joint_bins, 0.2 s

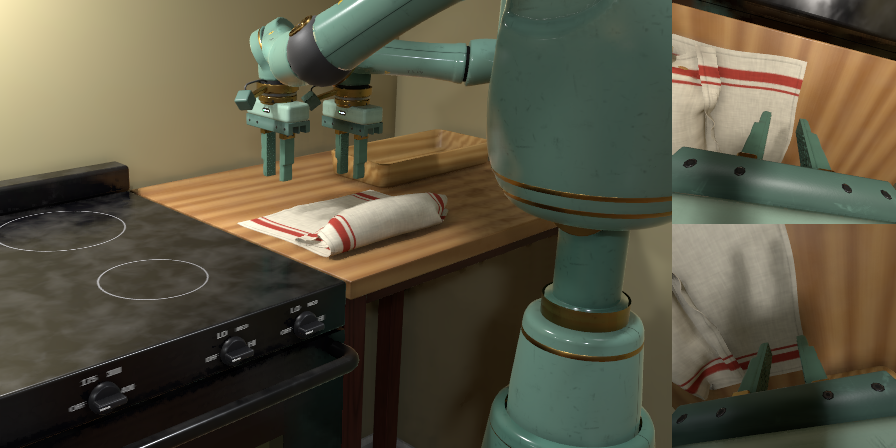R joints 43 0 -43 60 65 -115 -8, 495 -66 62, 0 0 -100, 99 -14 0, 33. L joints 55 9 -60 58 82 -107 -24, 521 100 85, 0 0 -100, 99 -14 0, 33. Torso joints 534. Base. Camera -465 1164 472, 60 -74 -31, -77 -63 2

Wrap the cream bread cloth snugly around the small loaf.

128 128 128 127 128 129 127 76 128 128 128 128 128 129 128 76 128 128 128 128
